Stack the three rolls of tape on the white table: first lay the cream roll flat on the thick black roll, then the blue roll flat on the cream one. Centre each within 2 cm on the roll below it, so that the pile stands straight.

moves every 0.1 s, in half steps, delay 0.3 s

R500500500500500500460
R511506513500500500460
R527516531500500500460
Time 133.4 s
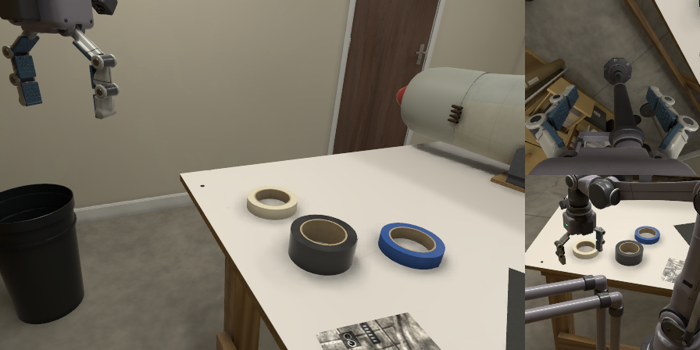C523 R439529350500600501595500467106

R545526550500500500471
R558532564
R565536572
R568538576
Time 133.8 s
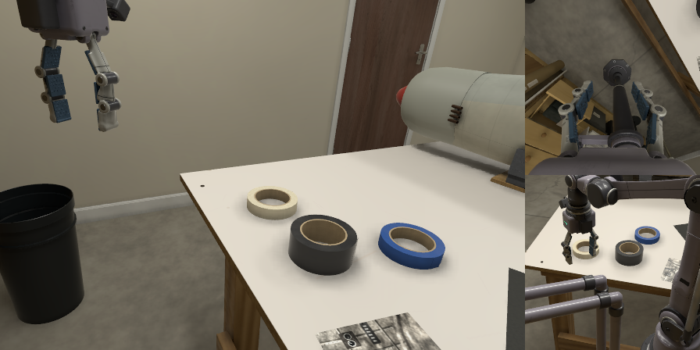C523 R445532357500600501595500467066

R568538576500500500500
R566538574
R566538576
R566538576
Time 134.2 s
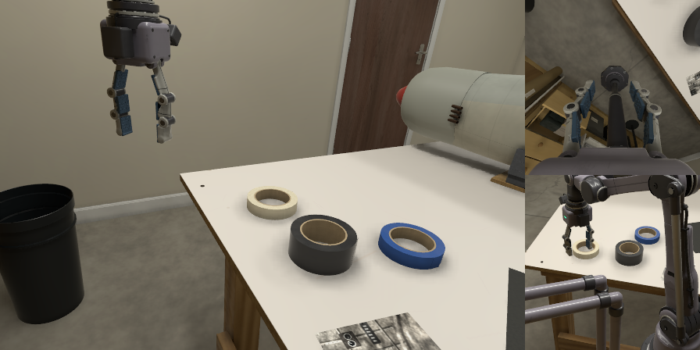C523 R460541373500600500595500468058

R566538574
R568538574
R564542574
R563548571
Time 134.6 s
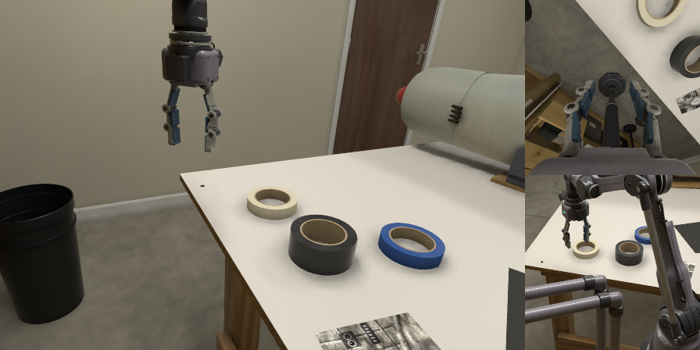C523 R474549389500600500595500468058

R561554569
R558562566
R548568555
R539572543
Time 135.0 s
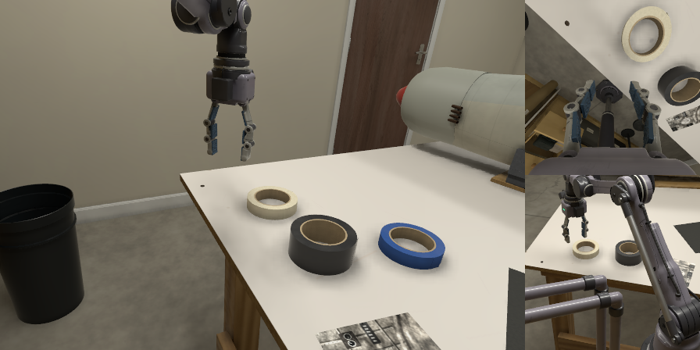C523 R489560405500600500595500468058

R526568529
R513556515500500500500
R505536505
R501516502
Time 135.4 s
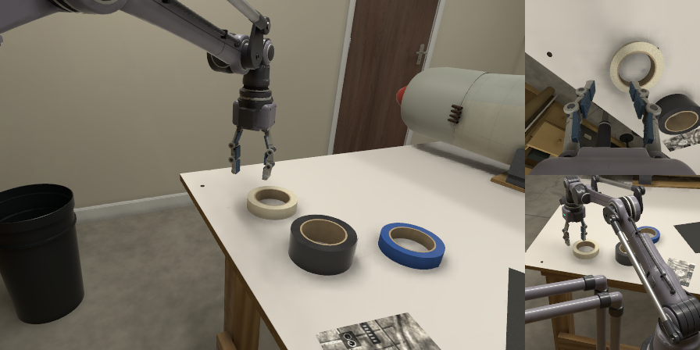C523 R497575415500600500595500467058

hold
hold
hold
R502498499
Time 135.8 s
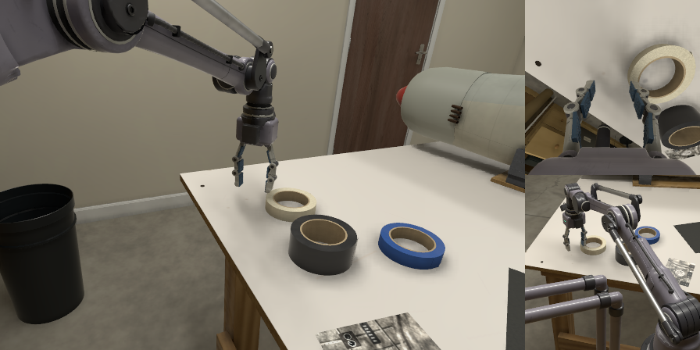C523 R498580416500600500595500467058

R526498494504496499500
R550498488507492498500
R559512486509490498500
R556526489509488498500
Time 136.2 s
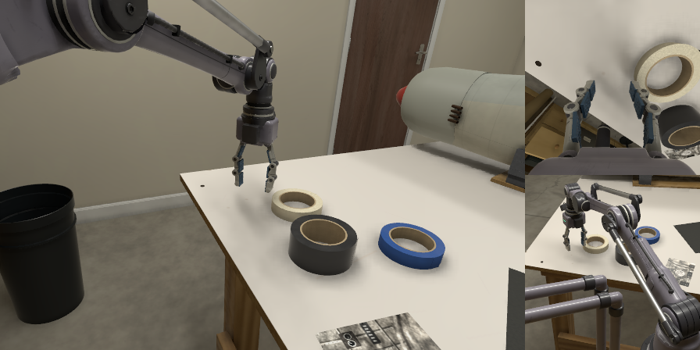C523 R500580415500600501595500469058

R535534492
R511534497502498499500
R502522500
R500508500
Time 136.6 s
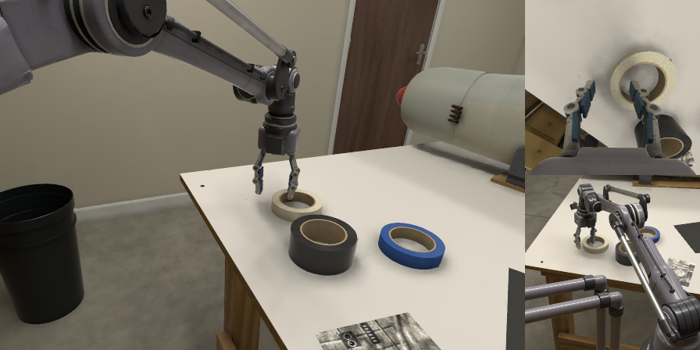C523 R511585413501600506597500476058

hold
hold
R500500500500500500460
R500500500500500500460
R500500500500500500460
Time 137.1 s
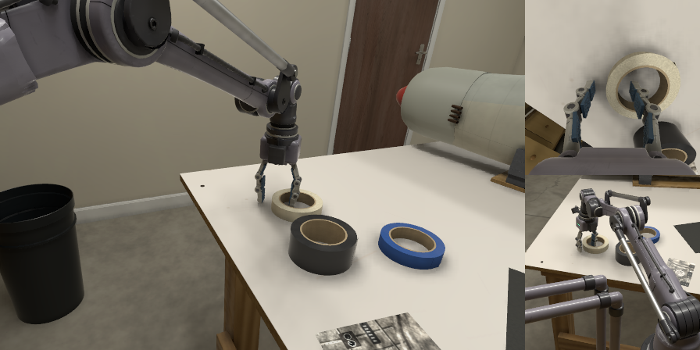C523 R511588413502600507597500476058

R500500500500500500460
hold
hold
R500496500
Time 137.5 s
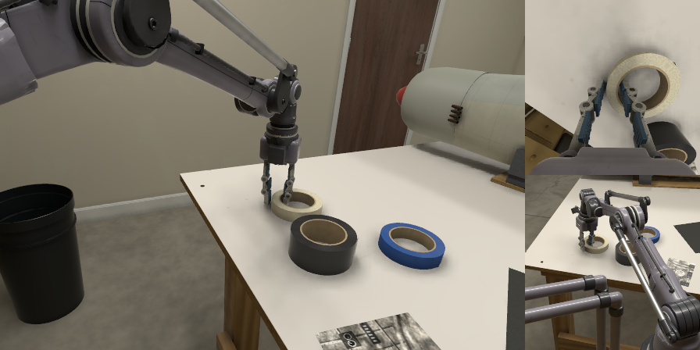C523 R511588413502600507597500476018

R500480500
R500458498
R501440496
R501430494
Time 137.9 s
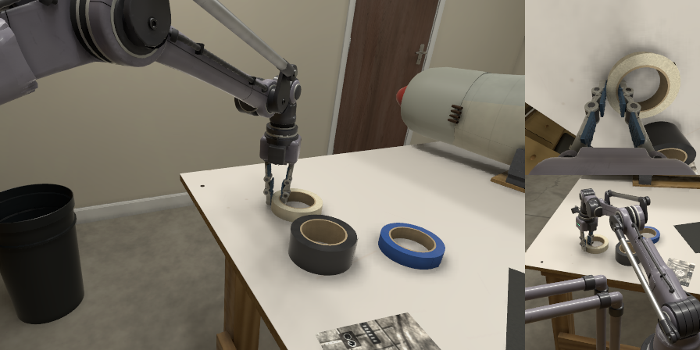C523 R511587413502600507597500476018

R502434490
R503446488
R502470492
R500490498
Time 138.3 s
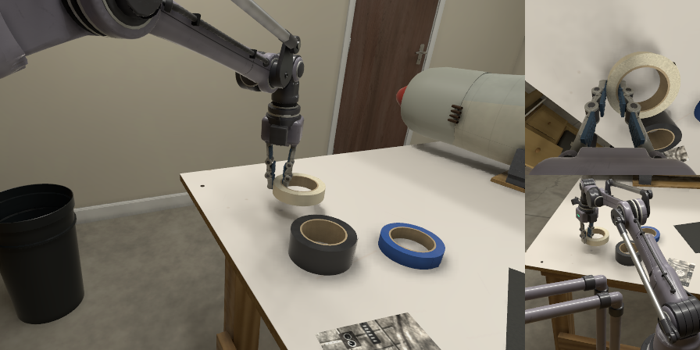C523 R511573412502600507597500476018

hold
hold
R504500476
R508498450
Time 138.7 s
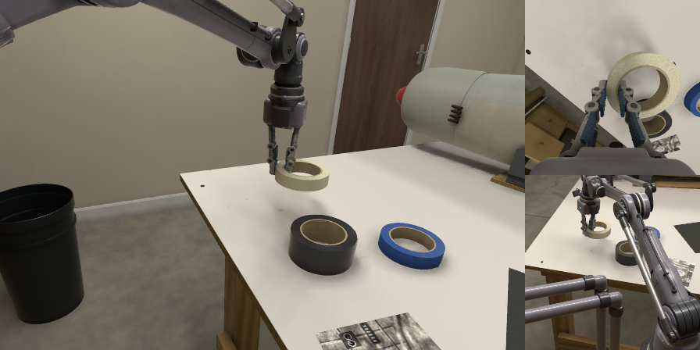C523 R512568410502600507597500476018

R514496427
R517496416
R519498408
R517500407
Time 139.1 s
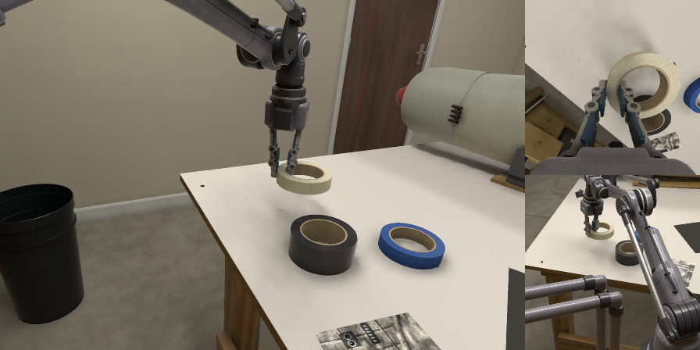C523 R513568403502600507597500476018

R515508415
R513518429
R510526451
R505532470
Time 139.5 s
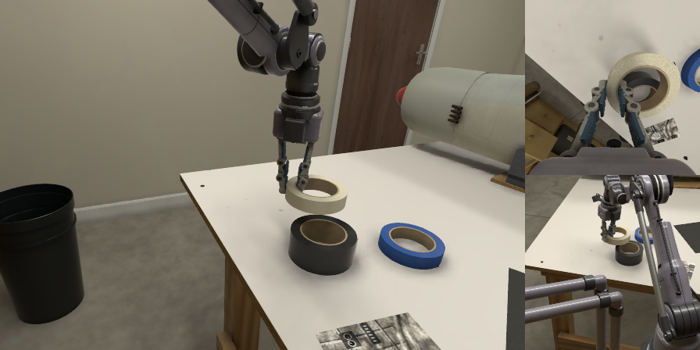C523 R517568383502600508597500476018

R501528486
R501520496
hold
hold
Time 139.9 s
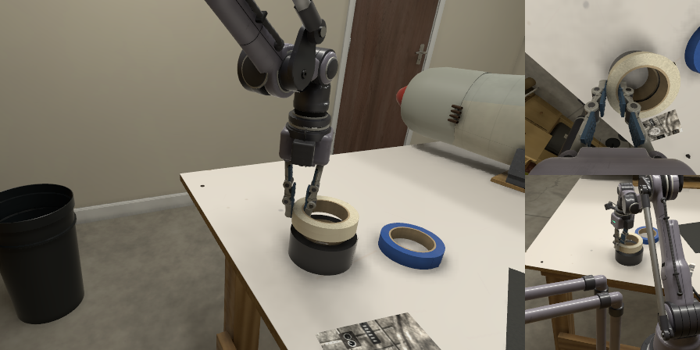C523 R518574373502600507597500476018

R500502500500500500540
hold
hold
hold
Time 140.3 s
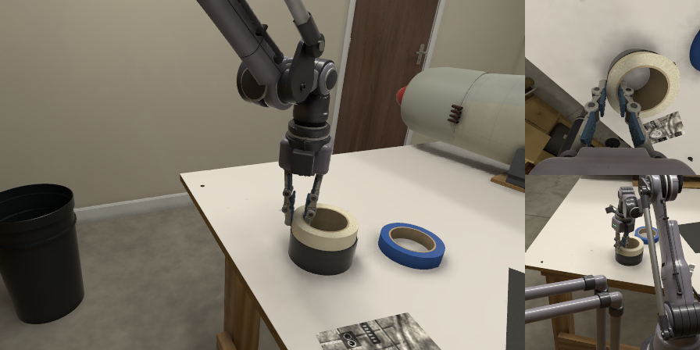C523 R519576373502600507597500476018

hold
hold
R500496500
R500476500
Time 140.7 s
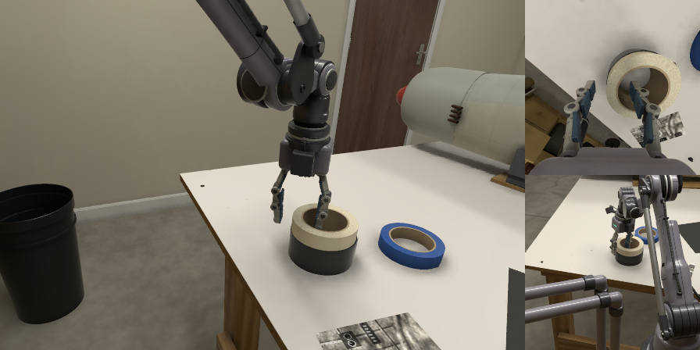C523 R519576373502600507597500476058

R504454501
R524442504502500499500
R550440508504500499500
R573462512506500499500
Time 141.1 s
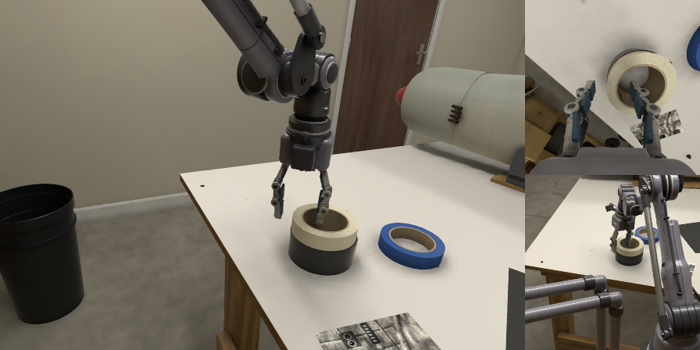C523 R519571373502600507597500476058

R589490514507500498500
R599506514507500498500
R597512516509500498500
R593524515509500498500
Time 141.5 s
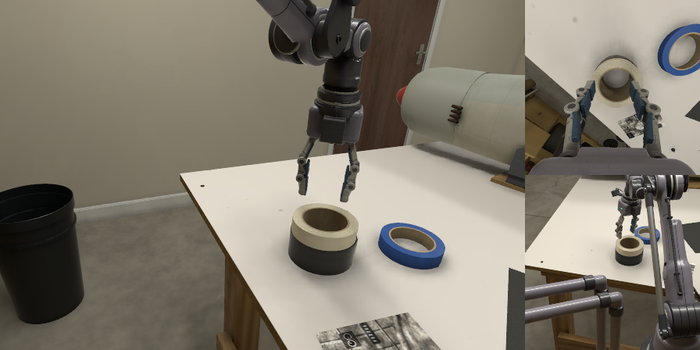C523 R534562376503599511597500476058

R587536513509500496500
R569548511507500496500
R550556508507500498500
R530554505
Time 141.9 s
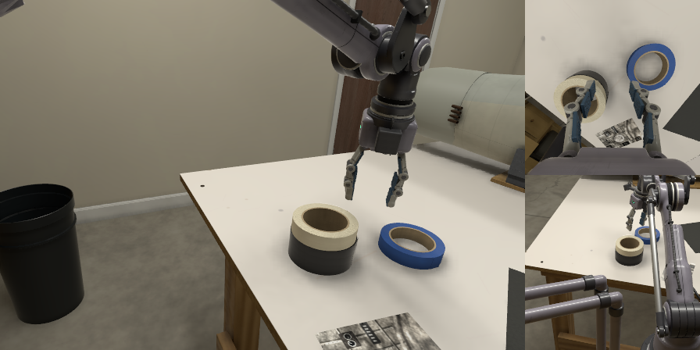C523 R554567379504599517597500476058

R512544501502500499500
R504526501
hold
hold
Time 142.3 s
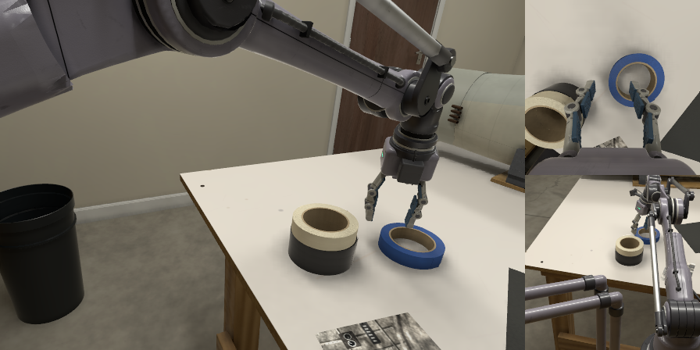C523 R562578380505598520597500476058

hold
R498518500
R499534498
R500536498
R502530499
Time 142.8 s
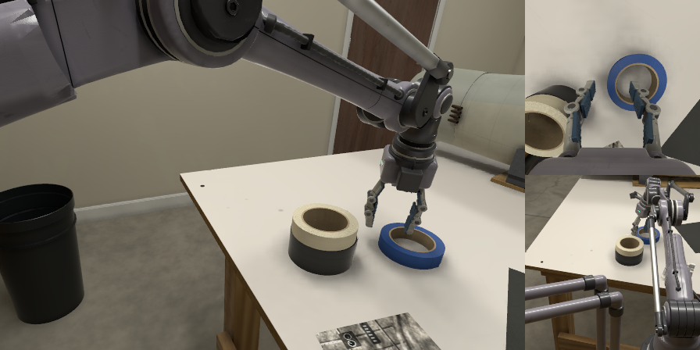C523 R562580380505598520597500476058

R500516500
hold
R500500500
hold
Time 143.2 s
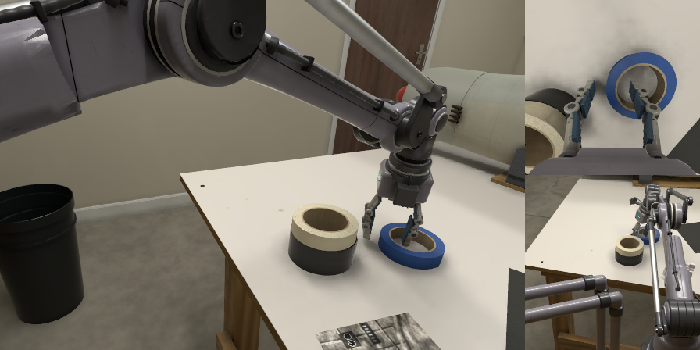C523 R562587379505598520597500476058

R500500500500500500460
R500500500500500500460
R500500500500500500460
R500500500500500500460
R500500500500500500480
